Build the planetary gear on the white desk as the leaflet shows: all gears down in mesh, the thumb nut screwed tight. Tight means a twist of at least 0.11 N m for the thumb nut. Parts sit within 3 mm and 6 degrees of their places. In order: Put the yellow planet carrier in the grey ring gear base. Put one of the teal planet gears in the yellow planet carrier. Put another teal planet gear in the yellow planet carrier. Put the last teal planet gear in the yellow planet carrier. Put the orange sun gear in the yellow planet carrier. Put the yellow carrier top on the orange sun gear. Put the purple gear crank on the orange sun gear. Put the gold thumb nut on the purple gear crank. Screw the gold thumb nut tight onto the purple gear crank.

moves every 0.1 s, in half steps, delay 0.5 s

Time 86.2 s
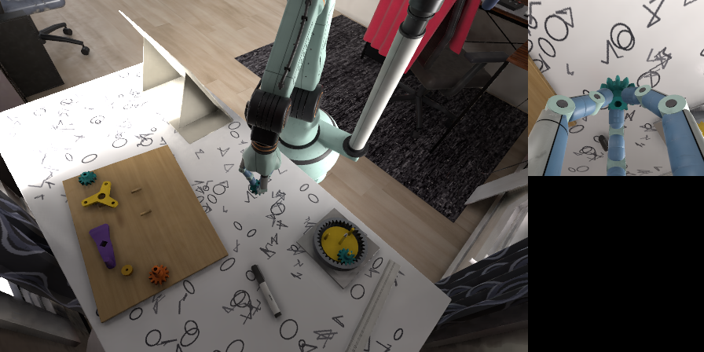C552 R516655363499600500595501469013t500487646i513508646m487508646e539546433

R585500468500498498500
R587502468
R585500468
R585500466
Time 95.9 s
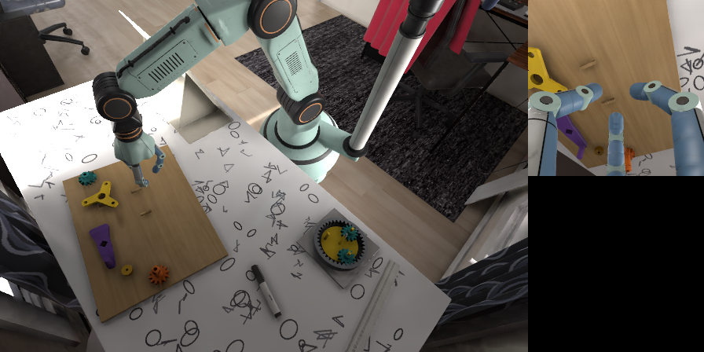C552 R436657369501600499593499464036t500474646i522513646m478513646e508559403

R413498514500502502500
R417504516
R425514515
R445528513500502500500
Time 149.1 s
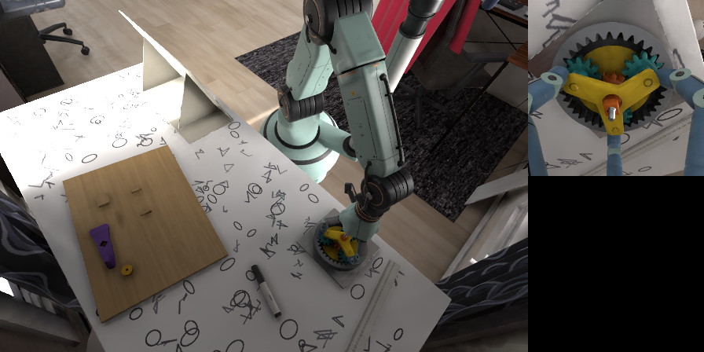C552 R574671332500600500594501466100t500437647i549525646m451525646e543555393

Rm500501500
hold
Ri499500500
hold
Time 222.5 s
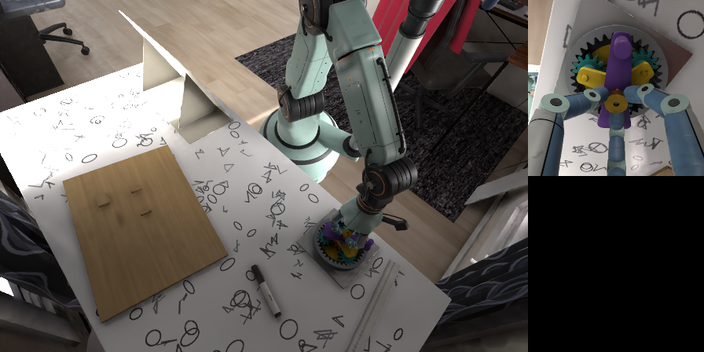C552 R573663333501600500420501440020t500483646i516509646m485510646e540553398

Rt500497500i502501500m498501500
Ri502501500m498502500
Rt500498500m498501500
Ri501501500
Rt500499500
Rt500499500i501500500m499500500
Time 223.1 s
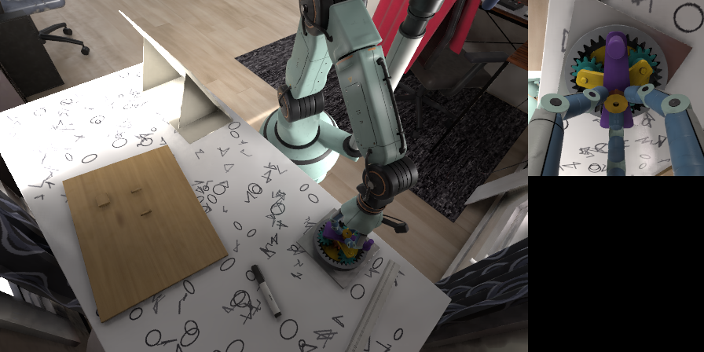C552 R573663333500600500418500443021t500482646i516510646m484510646e540553398

Rt500499500i501500500m499500500
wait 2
Rt500504500i496498500m504497500
hold
Rt500504500i496498500
Ri500499500m501500500
Rt500503499i496497498m505497498
Rt500507497i491495495m510495495
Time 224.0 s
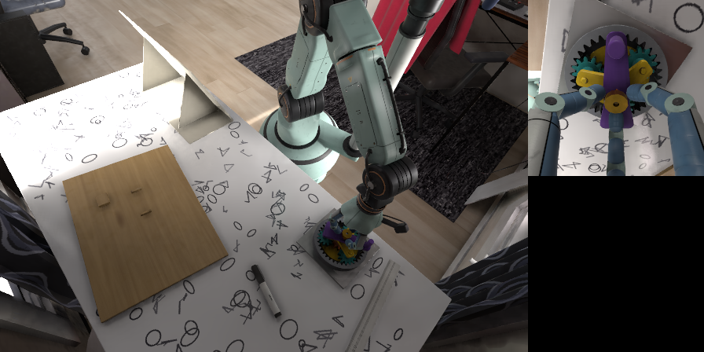C552 R573663333500600500418500443028t500478646i519511646m481511647e541553398

Rt500509495i487493493m513492493
hold
hold
Rm512493494
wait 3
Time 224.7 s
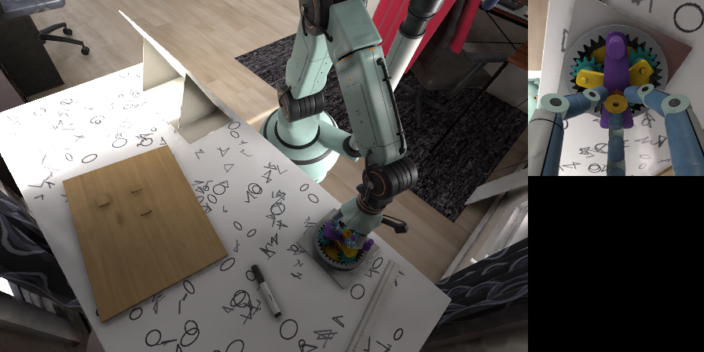C552 R573664333500600500418500443020t500482646i516510646m485509646e541553398

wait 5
R500498502500504500500
R500498502500516500500
R502498500500528500500
R502498500500532500500
R500498500500530500500
R500498500500530500500
R500498500500532500500
R500498500500532500500
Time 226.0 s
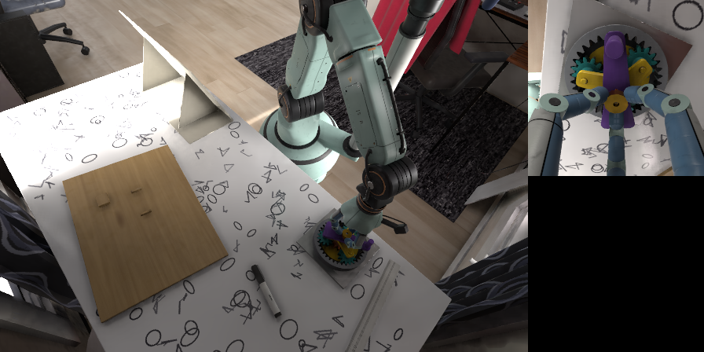C552 R573664333500600500415500447020t500482646i516509646m485510646e540553398

R500498500500530500500
R500498500500530500500
R500498500500530500500
R500498500500530500500m510492494
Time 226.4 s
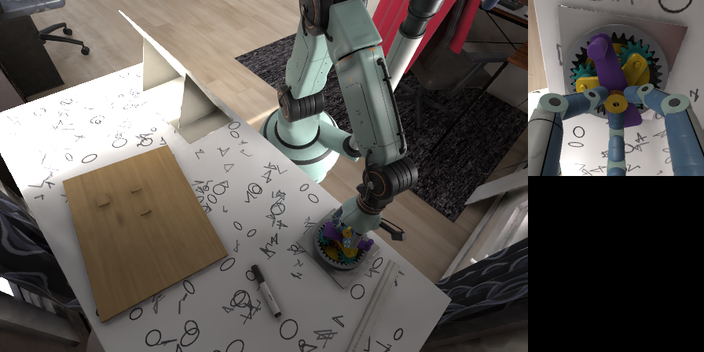C552 R573664333500600500405500468020t500482646i516509646m485510646e541553398

R500498500500530500500
R500498500500532500500
R502498500500530500500
R502498500500530500500
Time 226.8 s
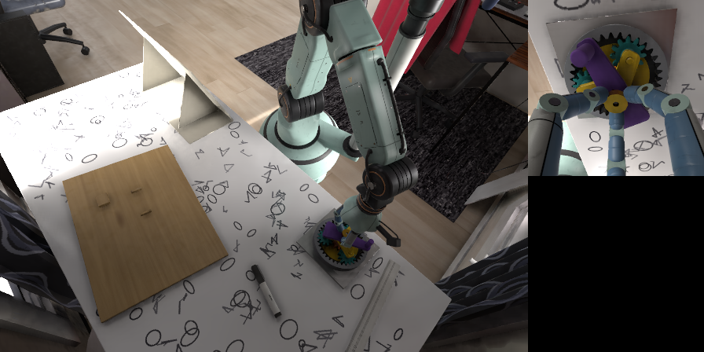C552 R573664333500600500400500491020t500482646i516509646m485509646e541553398

R500498500500530500500
R500498500500532500500
R500498500500526500500
R500498500500514500500
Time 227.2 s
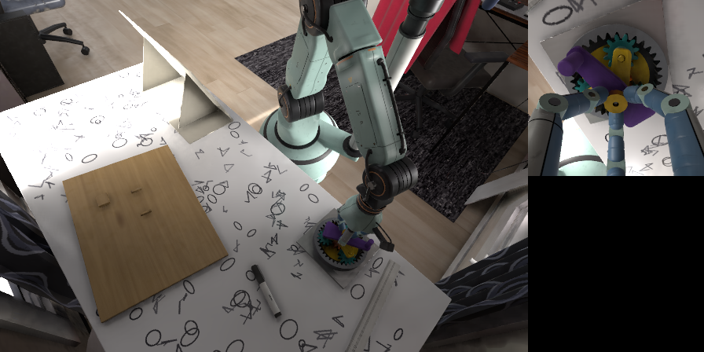C552 R573664333500600500401500514020t500482646i516509646m485509646e541553398

hold
hold
R500500500t500507497i490495495m509493495
Rt500503499i496498498m504497498
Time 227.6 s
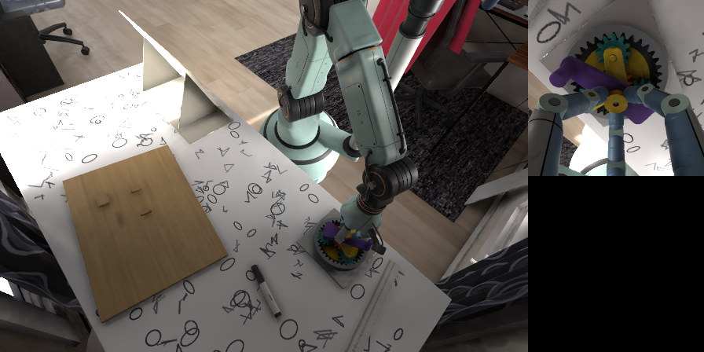C552 R573664333500600501407500537020t500482646i516509646m485509646e541553398

Rt500499500i501500500m499500500
Rt500497500i502501500m498501500
Rt500496500i503502500m497502500
hold
Rt500499500m497502500
Rt500499500i502501500
Rt500499500m498501500
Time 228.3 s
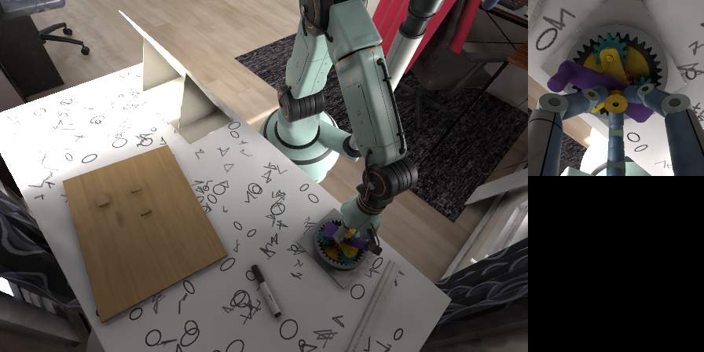C552 R573664333500600501410500543022t500481646i516510646m484509646e541553398

hold
Rt500499500
Rt500499501i501500501m499500500
hold
R500500500500498500500
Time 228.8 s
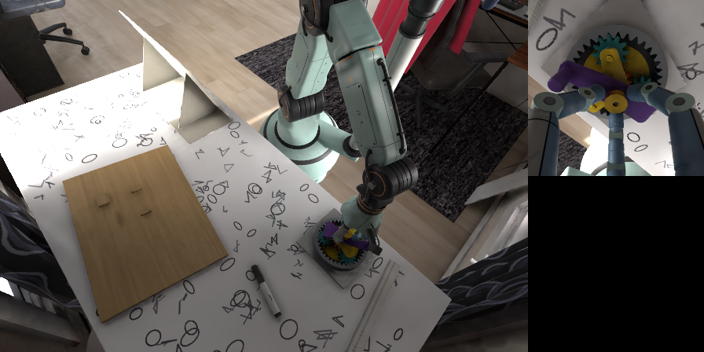C552 R573664333500600501410500543030t500477646i520512646m480512646e541553398

R500500500500480500500
R500500500500456500500
R500500500500442500500
R500500500500438500500
R500500500500438500500
R500500500500438500500
R500500500500438500500
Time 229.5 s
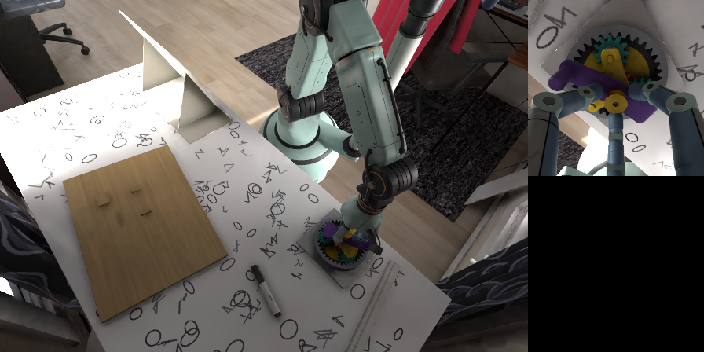C552 R573664333500600501407500537033t500476647i521512647m479512647e541553398

R502500500500440500500
R502500500500438500500
R500500500500438500500
R498500500500438500500
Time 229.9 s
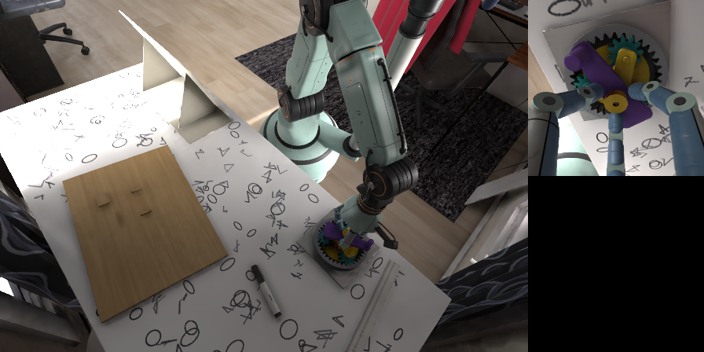C552 R573664333500600500400500493033t500476647i521512647m479512647e541553398

R500500500500440500500
R500500500500440500500
R500500500500438500500
R500500500500438500500
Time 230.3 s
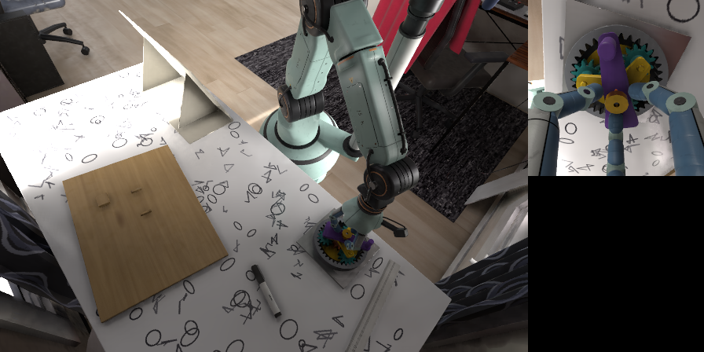C552 R573664333499600500414500449033t500476647i521512647m479512647e541553398

R500500498502440500500
R500500498502438500500
R500500500500438500500
R500500502500440500500
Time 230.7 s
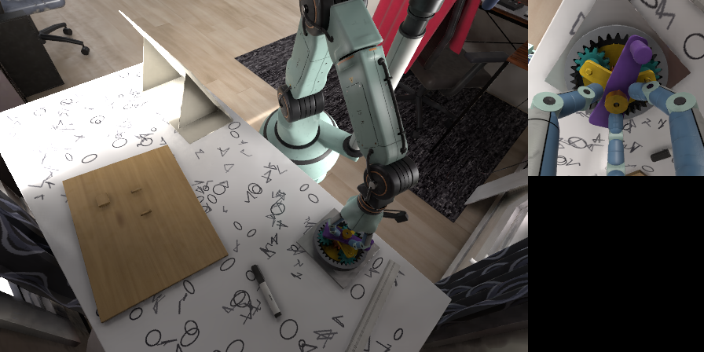C552 R573664333499600500446500416033t500476647i521512647m479512647e541553398

R500500500500440500500
R500500500500438500500
R500500500500438500500
R500500500500438500500
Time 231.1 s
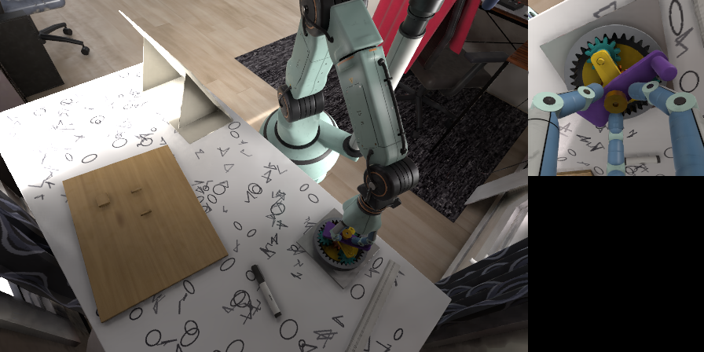C552 R573664333500600500490500400033t500476647i521512647m479512647e541553398

R500500500500438500500
R500500500500438500500
R500500500500440500500
R500500500500442500500
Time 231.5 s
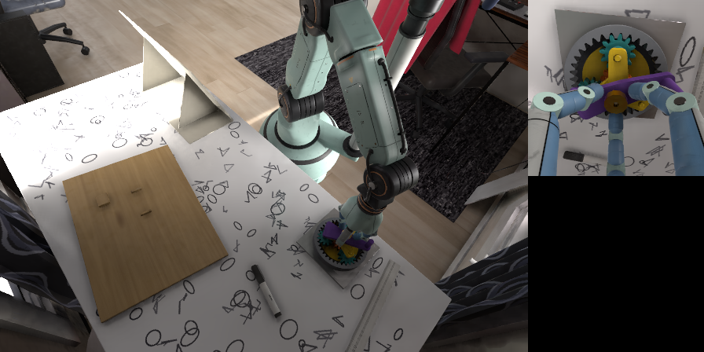C552 R573664333500600500536500407033t500476647i521512647m479512647e541553398

R500500500500460500500
R500500500500484500500
hold
hold
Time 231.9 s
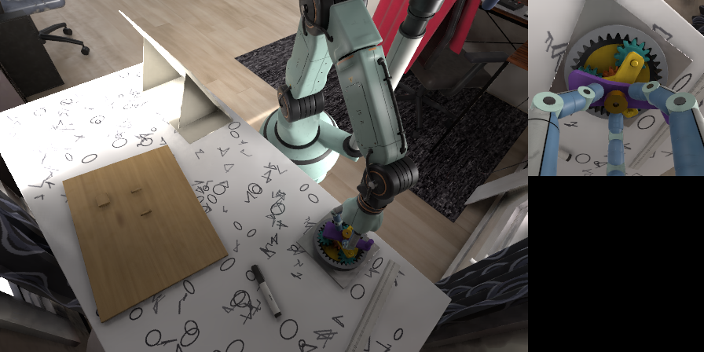C552 R573664333500600500574500433033t500476647i521512647m479512647e541553398

hold
hold
hold
Rt500506500i495497500m504498500
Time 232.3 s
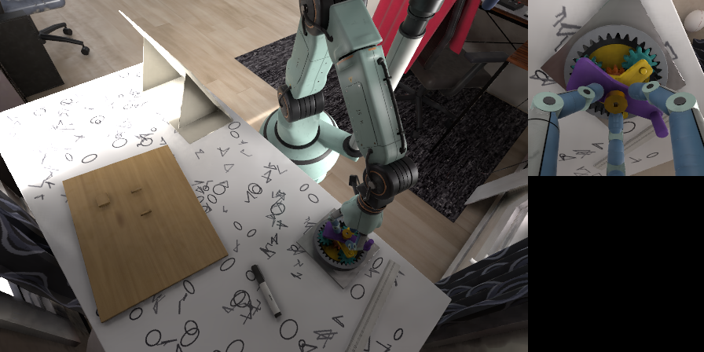C552 R573664333500600500590500457033t500476647i521512647m479512647e541553398

hold
Rt500506500i495497500m504498500
Rt500506500i494497500m504498500
Rt500501499i498500499m504498500
Rt500503499i497499499m501499500
Rt500506497i493496496m506497497
Rt500510496i488493494m510494494
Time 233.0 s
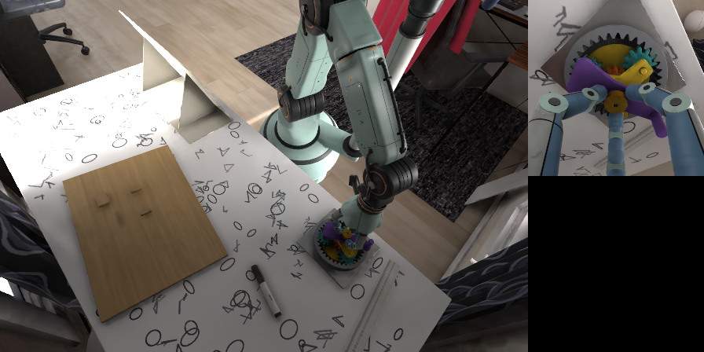C552 R573664333500600500590500457025t500481647i518510647m482511647e541553398

Rt500509496i489494495m509495495
Ri490494495
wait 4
R500500500500512500500
R500500500500540500500
R500500500500562500500
R500500500500572500500
R500500500500574500500t500509496i489494494m509493495
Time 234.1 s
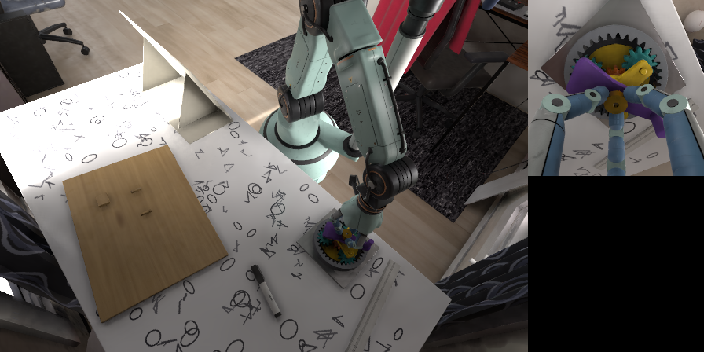C552 R573664333500600500590500457020t500482647i515509647m484510646e541553398

R500500500500574500500t500510496i487493494m510493495
R500500500500572500500t500511495i486492493m511492494
R500498500500572500500
R500498500500574500500
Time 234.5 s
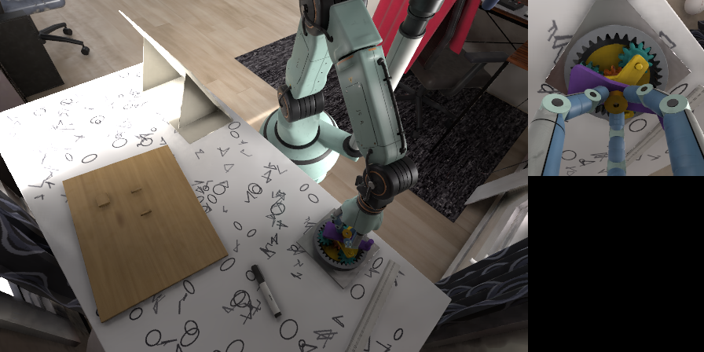C552 R573664333500600500576500435020t500483647i516509647m485510646e541553398

R500500500500572500500
R500500500500572500500
R500498500500574500500
R500498500500574500500
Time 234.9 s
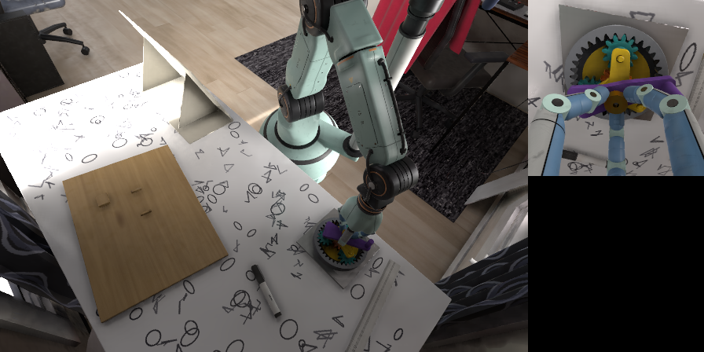C552 R573664333500600500531500405020t500483647i515509647m485510646e541553398

R500500500500572500500
R500500500500572500500
R500498500500572500500
R500498502500574500500
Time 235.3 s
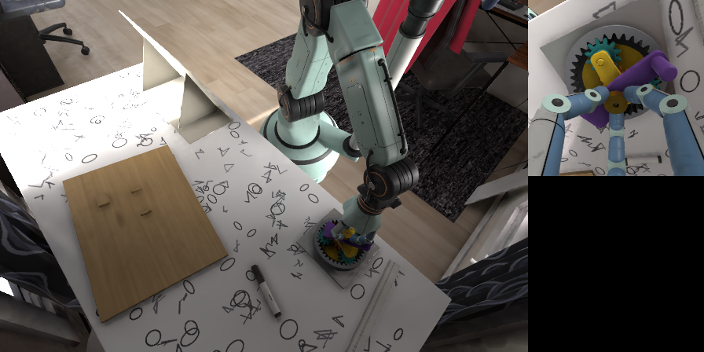C552 R573664333500600500476500403020t500483647i515509647m485510646e541553398

R500500502500574500500
R500500500500572500500
R500498500500572500500
R500498500500574502500
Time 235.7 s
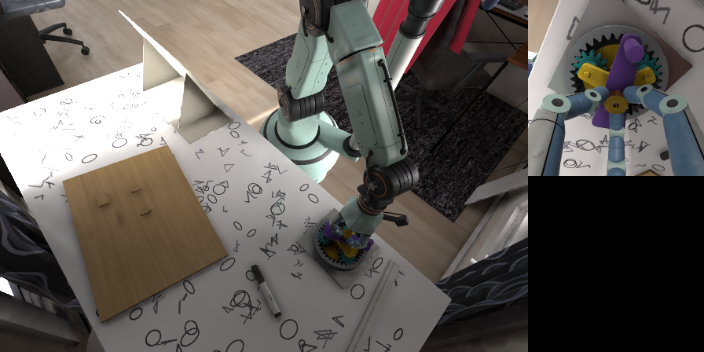C552 R573664333500600501429500430020t500483647i515509647m484510646e541553397

R500500500500574502500
R500500500500574500500
R500498502500574500500
R500498502500562500500
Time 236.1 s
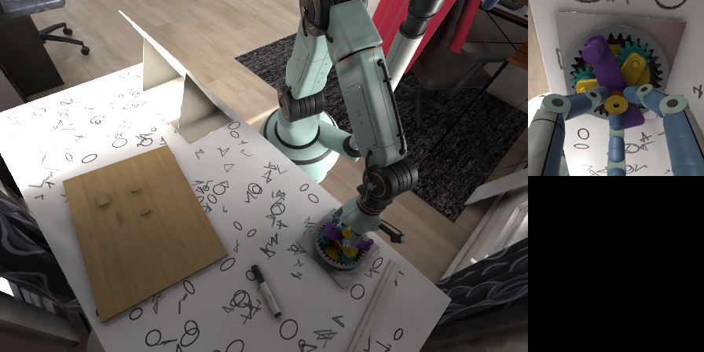C552 R573664333500600501402500478020t500483647i515509647m485510646e541553398

R500500500500532500500
hold
hold
R500500500500500500500t500509496i488494494m509492495
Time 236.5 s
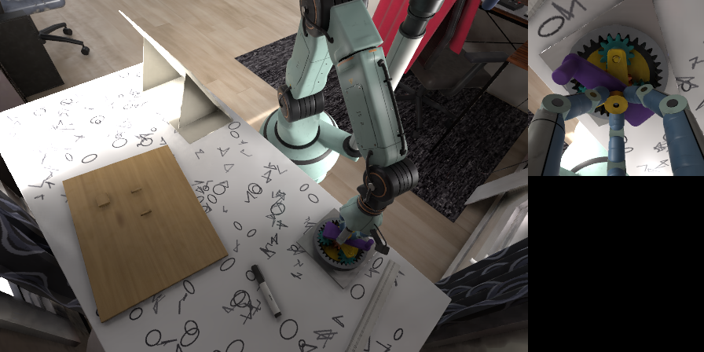C552 R573664333500600501405500533020t500483647i515509647m485510646e541553397

Rt500504499i495497498m504497498
Rt500499500i501500500m499500500
Rt500497500i503501500m498502500
Rt500495500i504502500m496502500
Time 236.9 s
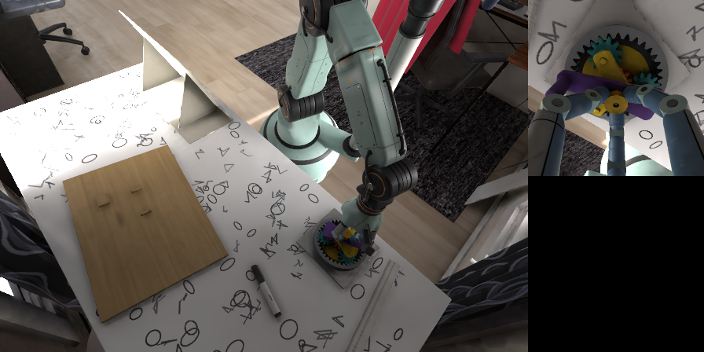C552 R573664333500600501419500558020t500483647i515509647m485510646e541553398

Rt500494500i505503500m495503500
Ri504502500m496501500
Rm498500500
hold
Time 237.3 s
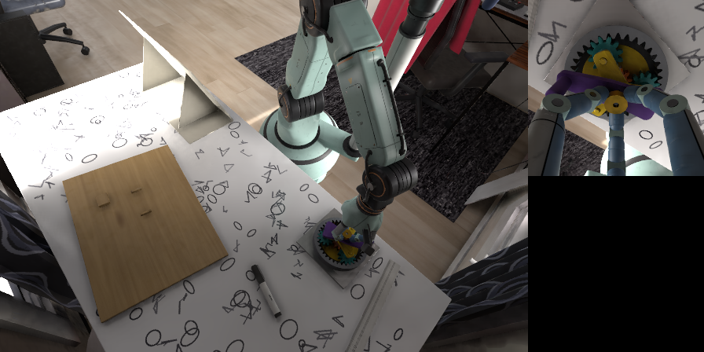C552 R573664333500600501419500558021t500482647i516510647m484510646e541553398

hold
hold
R500500500500490500500
R500500500500466500500
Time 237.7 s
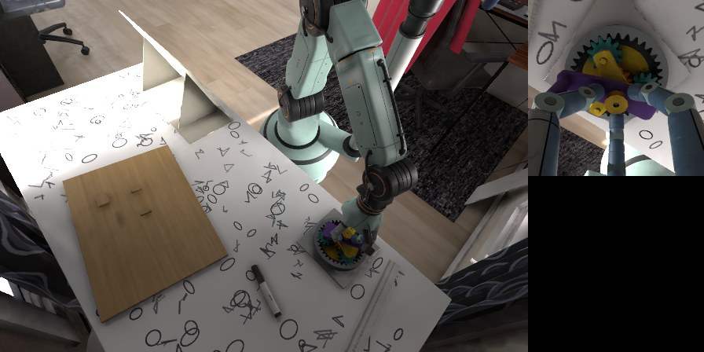C552 R573664333500600501419500558032t500476647i521512647m479513646e541553398

R500500500500448500500
R500500500500440500500
R500500500500438500500
R500500500500438500500
R500500500500438500500
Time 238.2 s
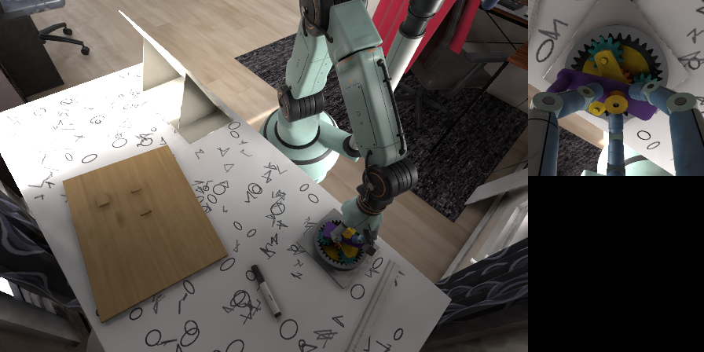C552 R573664333500600501415500553034t500475647i521512647m479512646e541553398

R500500500500438500500
R500500500500440500500
R500500500500440500500
R500500500500438500500
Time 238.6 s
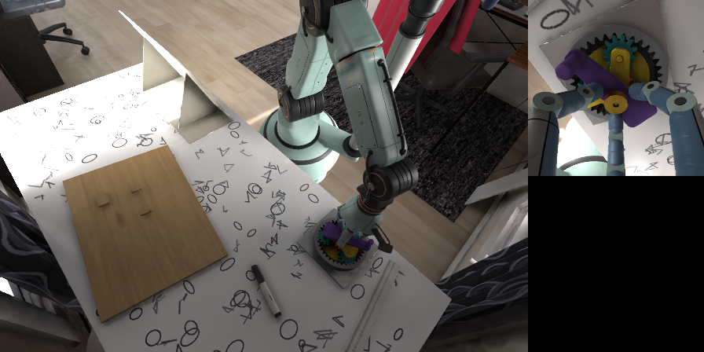C552 R573664333500600501401500510034t500475647i522512647m479512646e541553397

R500500500500438498500
R500500500500438498500
R500500500500438500500
R500500502500440502500
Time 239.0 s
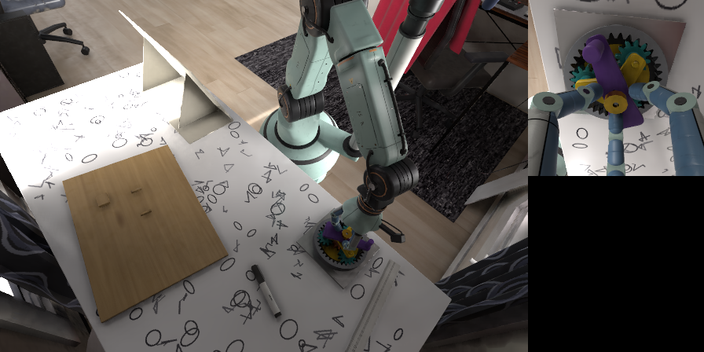C552 R573664333499600500406500465034t500475647i522512647m479512646e541553397

R500500500500440500500
R500500500500438500500
R500500500500438500500
R500500500500438500500
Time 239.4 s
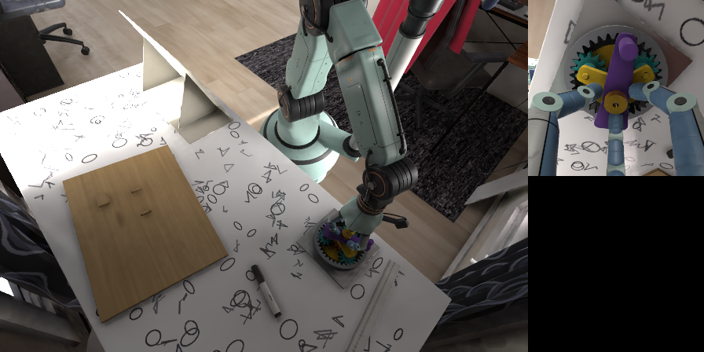C552 R573664333500600500433500426034t500475647i522512647m479512646e541553398

R500500500500438500500
R500500500500440500500
R500500500500440500500
R500500498500438500500
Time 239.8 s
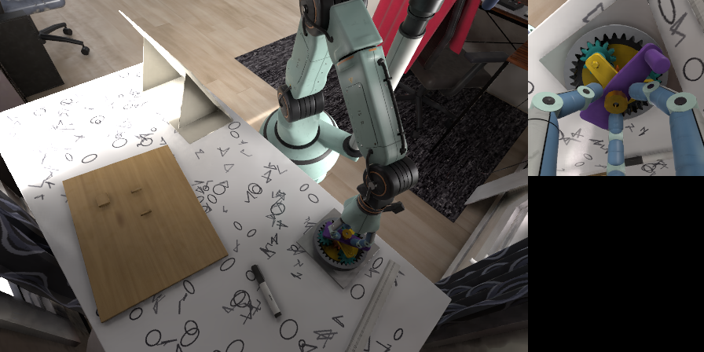C552 R573664333499600500473500404034t500475647i522512647m479512646e541553398

R500500498500438500500
R500500500500440500500
R500500502500440500500
R500500502500438500500
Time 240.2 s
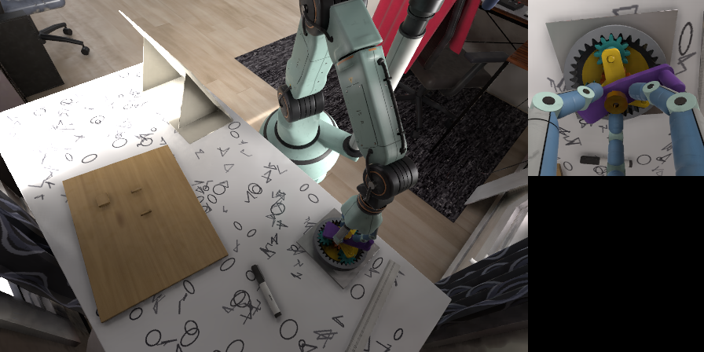C552 R573664333500600499519500402034t500475647i522512647m479512646e541553398

R500500500500448500500
R500500500500472500500
hold
hold
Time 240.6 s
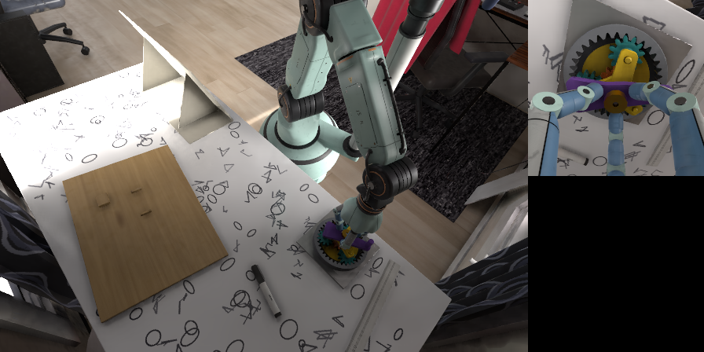C552 R573664333500600499561499420034t500475647i522512647m479512646e541553398

R500500498
hold
hold
hold
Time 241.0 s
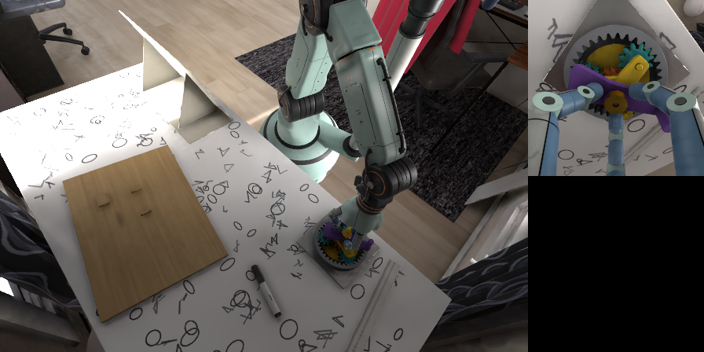C552 R573664333500600499582499442034t500475647i522512647m479512646e540553398

Rt500506499i495497499m504498500
hold
Rt500506500i495497500m504498500
Rt500504500i496498500m504498500
Rt500499500i496498500m504498500
Ri500500499m504498500
Rt500504498i496498498m503498498
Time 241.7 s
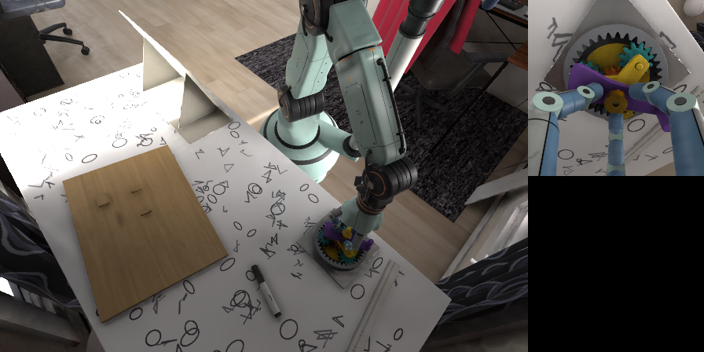C552 R573664333500600499581499442032t500476647i521512647m479512646e541553398

Rt500509497i492495496m507496496
Rt500509497i490494496m508495495
hold
hold
hold
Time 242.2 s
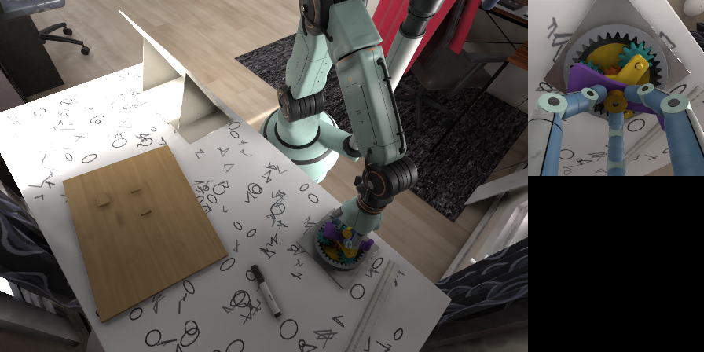C552 R573664333500600499581499442022t500481646i516510646m484509647e541553398

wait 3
R500500500500512500500
R500500500500544500500
R500500500500568500500
R500500500500578500500
R500500500500578500500t500509496i490494494m509494495
R500500500500580500500t500510496i488493494m510493495
R500500500500580500500
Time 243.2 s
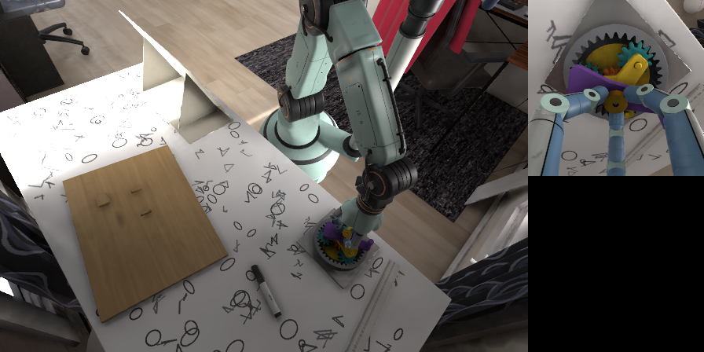C552 R573664333500600500577499436020t500482646i516509646m485509646e541553398

R500500500500580500500m511493494
R500500500500578500500
R500500500500578500500
R500500500500580500500
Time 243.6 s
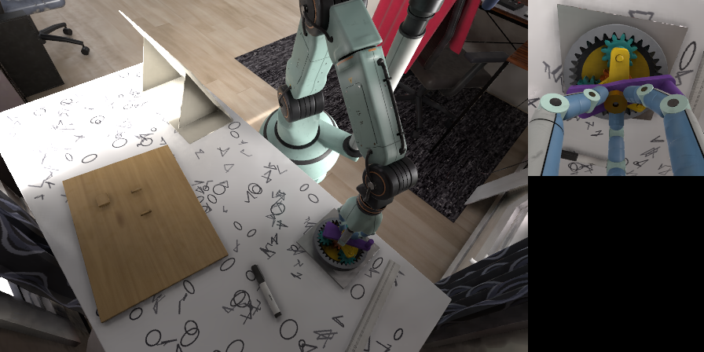C552 R573664333500600500529500404020t500482646i515509646m485509646e541553398

R500500500500580500500
R500500500500580500500
R500500500500578500500
R500500500500578500500
